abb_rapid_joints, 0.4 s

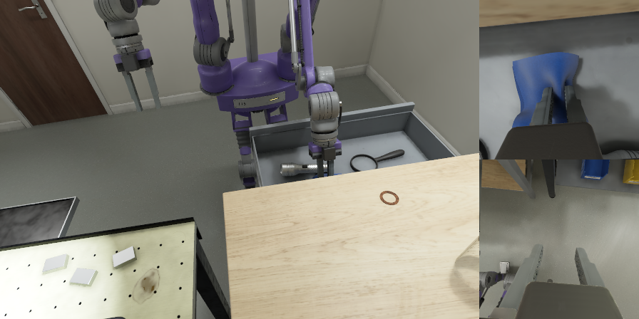R joints 25 -3 87 10 69 -27, 417 -345 309, 26 0 -97, 0 -100 0, 40. L joints -7 31 126 -4 60 8, 572 116 42, 37 0 -93, 0 -100 0, 14. Torso joints 272. Camera 1061 -115 682, -71 -1 -70, 10 99 -12
T_ROB_R: MoveAbsJ [24.9,-2.7,86.9,10.4,68.7,-27.0], vmax, fine, tool0;
T_ROB_R: g_MoveTo 40.3;
T_ROB_L: MoveAbsJ [-6.7,31.2,126.1,-4.2,59.8,7.9], vmax, fine, tool0;
T_ROB_L: g_MoveTo 14.0;
Set_torso [271.8];

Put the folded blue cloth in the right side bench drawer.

T_ROB_L: MoveAbsJ [-6.1,26.7,120.5,-3.9,59.7,7.3], vmax, fine, tool0;
T_ROB_L: g_MoveTo 7.4;
